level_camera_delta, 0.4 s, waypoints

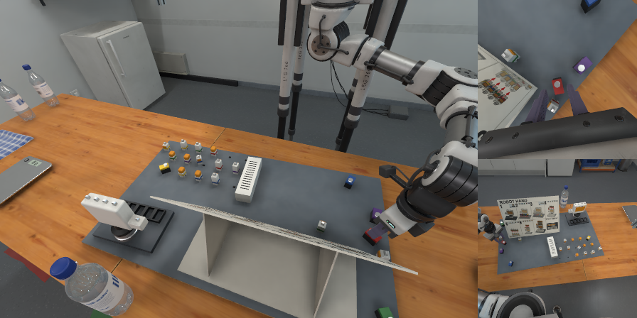R 305 517 262, -10 98 15, 86 1 51, 37. Base. Camera 591, -5 70 72, 100 8 0

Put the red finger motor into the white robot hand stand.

R500536500499500500500
